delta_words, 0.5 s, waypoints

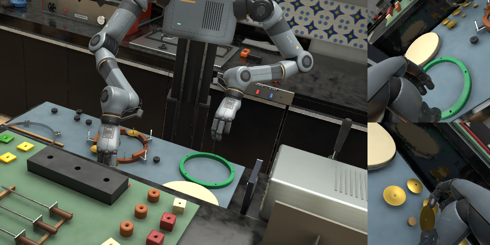R -133 752 1021, 1 100 1, -1 1 -100, 24, tips 17 18 108, 26 74 109, 6 44 68, -13 41 61. L 226 693 1218, 1 100 0, 36 0 93, 34, tips 17 -22 123, 26 -72 124, 6 -72 125, -13 -40 67. Base. Camera 815, 7 48 88, 99 -14 0

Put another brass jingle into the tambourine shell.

R right 25 up 6 away 91 ccw 5 close 15t501504499i500497499m500500501r500500500 L right 0 open 1t500500500i500500500m500500500r500500500
